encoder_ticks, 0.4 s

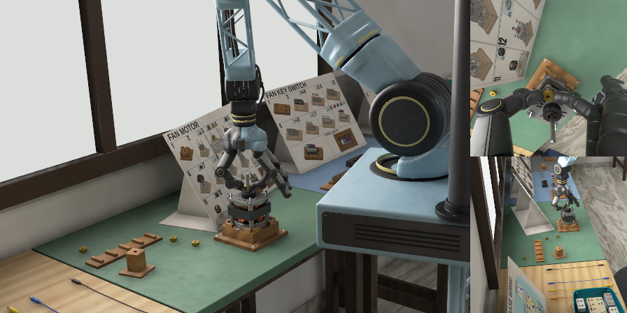R joints 4 43 -35 117 45 34 94, 549 -306 920, 0 1 -100, -96 -27 -1, 14, tips 0 -21 157, 30 103 172, 0 17 160, -30 107 170. Torso joints 580. Base. Camera -184 1257 1524, 42 -86 -29, -90 -42 -6
2096,2535,1652,3378,2555,2437,3119,14,0,-21,157,30,103,172,0,17,160,-30,107,170,580,0,0,2048

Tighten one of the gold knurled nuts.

2038,2565,1579,3377,2622,2471,3380,0,0,-16,155,30,96,175,0,8,155,-30,100,174,580,0,0,2048
